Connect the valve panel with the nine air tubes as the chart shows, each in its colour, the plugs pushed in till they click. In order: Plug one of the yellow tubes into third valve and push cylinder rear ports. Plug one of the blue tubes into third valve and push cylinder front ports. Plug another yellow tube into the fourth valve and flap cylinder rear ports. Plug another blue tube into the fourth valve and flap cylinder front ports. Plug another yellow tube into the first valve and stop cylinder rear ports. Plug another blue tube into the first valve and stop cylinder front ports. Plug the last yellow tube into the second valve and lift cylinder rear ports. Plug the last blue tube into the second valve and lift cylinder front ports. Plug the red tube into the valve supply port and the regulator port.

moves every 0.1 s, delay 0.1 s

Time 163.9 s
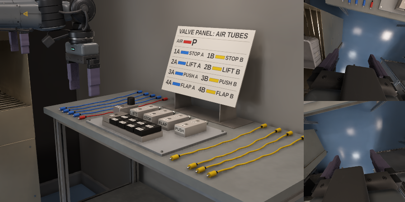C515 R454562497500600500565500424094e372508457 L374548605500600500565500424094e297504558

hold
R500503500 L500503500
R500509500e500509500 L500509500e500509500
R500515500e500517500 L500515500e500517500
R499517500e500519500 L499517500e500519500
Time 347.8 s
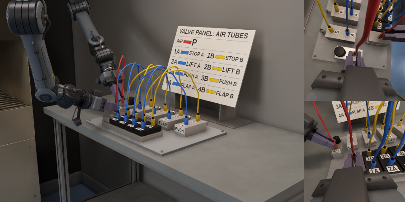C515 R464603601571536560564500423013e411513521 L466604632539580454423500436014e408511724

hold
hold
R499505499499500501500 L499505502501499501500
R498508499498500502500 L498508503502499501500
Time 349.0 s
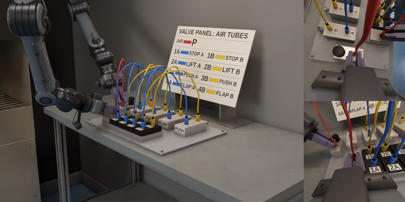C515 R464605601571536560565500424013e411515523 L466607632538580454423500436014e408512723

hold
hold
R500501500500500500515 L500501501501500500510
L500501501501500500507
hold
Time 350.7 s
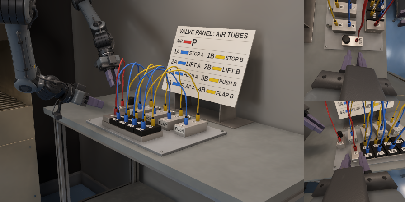C515 R449595589569544558564500424028e407504505 L459590648527585456414500448027e409497742

R473486516495501507500 L486489533507517504500
R475488517495502506500 L486490533507517503500
R474488518495502506500e492503505 L485491532507517502500
R474488518495502506500 L485491531507516502500
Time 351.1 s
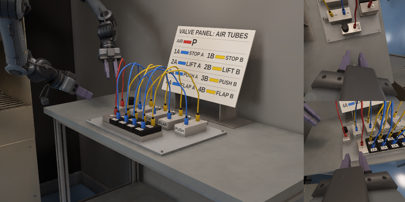C515 R437588594565556552563500422028e404501503 L453585662512591460404500472028e413487751

R480491514496501505500 L489493525505513501500
R485494510497501504500 L492495518504510501500
R492496505 L495497509
hold
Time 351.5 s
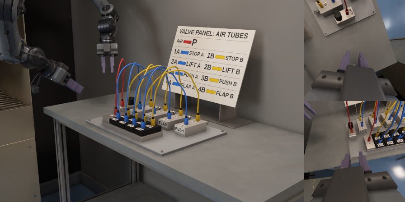C515 R428584600561564547561500421028e400503505 L448581673503594466400500492028e414479755

hold
hold
hold
hold
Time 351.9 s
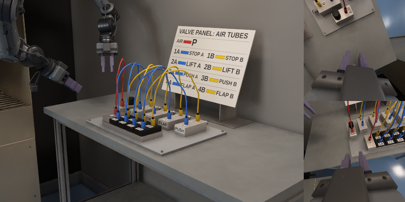C515 R427584601561564547561500421028e399503505 L447581674503594467400500492028e414479756

hold
hold
hold
hold
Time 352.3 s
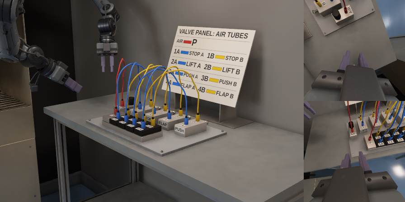C515 R427584601561564547561500421028e400503505 L447581674503594467400500492028e414479756

hold
hold
hold
hold
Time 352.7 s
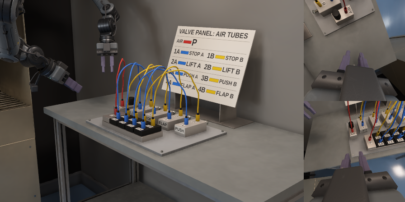C515 R427584601561564547561500421028e400503505 L447581674503594467400500492028e414479756

done
